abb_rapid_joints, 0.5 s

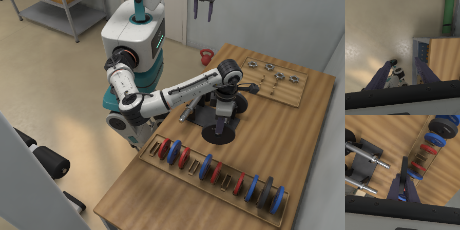R joints 115 57 -93 84 101 -109 23, 478 -378 225, 0 0 -100, 8 -100 0, 15. L joints 108 103 -83 119 -81 113 -82, 270 480 158, 0 0 -100, 98 -17 0, 75. Torso joints 333. Base. Camera 470 -989 988, -17 63 -76, 97 25 -1
T_ROB_R: MoveAbsJ [114.5,57.3,-92.9,83.6,101.4,-108.9,23.4], vmax, fine, tool0;
T_ROB_R: g_MoveTo 14.9;
T_ROB_L: MoveAbsJ [107.6,102.8,-82.7,119.3,-80.9,113.2,-81.9], vmax, fine, tool0;
T_ROB_L: g_MoveTo 74.6;
Set_torso [333.1];
Set_base [0.0,0.0,0.0];

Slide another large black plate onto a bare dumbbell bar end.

T_ROB_R: MoveAbsJ [114.5,58.2,-93.3,89.8,102.9,-107.5,48.2], vmax, fine, tool0;
T_ROB_R: g_MoveTo 0.0;
T_ROB_L: MoveAbsJ [107.5,103.1,-83.0,119.6,-81.1,112.7,-82.1], vmax, fine, tool0;
Set_torso [335.9];
